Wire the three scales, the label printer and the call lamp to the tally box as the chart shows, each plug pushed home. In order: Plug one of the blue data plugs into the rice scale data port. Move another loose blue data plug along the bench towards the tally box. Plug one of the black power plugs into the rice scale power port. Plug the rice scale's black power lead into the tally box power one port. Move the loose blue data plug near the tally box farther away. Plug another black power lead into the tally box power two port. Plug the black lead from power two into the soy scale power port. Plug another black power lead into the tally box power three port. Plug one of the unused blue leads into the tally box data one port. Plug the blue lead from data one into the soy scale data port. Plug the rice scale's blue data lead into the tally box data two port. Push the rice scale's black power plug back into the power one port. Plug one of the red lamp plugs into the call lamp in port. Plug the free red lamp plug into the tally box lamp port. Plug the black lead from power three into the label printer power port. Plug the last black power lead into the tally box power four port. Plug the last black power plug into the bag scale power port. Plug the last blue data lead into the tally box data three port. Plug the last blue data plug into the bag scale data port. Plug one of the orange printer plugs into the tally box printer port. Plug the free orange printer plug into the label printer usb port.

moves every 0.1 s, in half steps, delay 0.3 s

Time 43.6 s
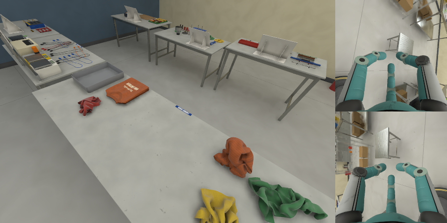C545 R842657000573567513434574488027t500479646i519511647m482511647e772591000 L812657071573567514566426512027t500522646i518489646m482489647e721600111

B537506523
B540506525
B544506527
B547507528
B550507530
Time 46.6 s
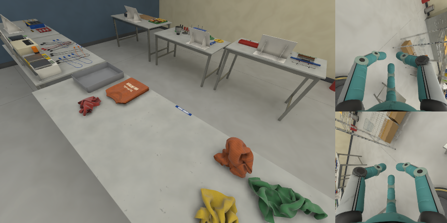C545 R975657095549567555455574450027t500479646i519511647m482511647e960591000 L850657206549568555545426550027t500522646i518489646m482489647e753600181

B517502510
B512501507
B507501504
hold
B503500502
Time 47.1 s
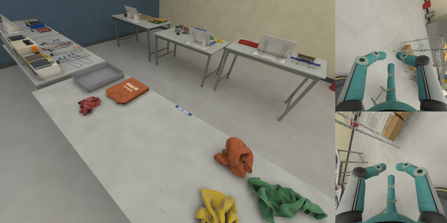C545 R979657112546567558457574448027t500479646i519511647m482511647e970591014 L849657217546568558543426552027t500522646i518489646m482489647e753600188

B507498505
B513497508
B518496510
B524495513
B529494517
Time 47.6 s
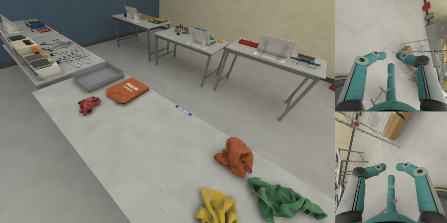C545 R980656116546567558458574448027t500479646i519511647m482511647e973591018 L848656218545567559542426553027t500522646i518489646m482489647e754600189

B534493520
B538493522
B542492524
B545491527
B549490529
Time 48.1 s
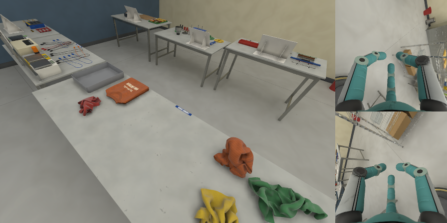C545 R989657134542567561461574445027t500479646i519511647m482511647e985591035 L852657229542568561539426555027t500522646i518489646m482489647e758600193

B553490531
B556490532
B558490533
B559489534
B560489535
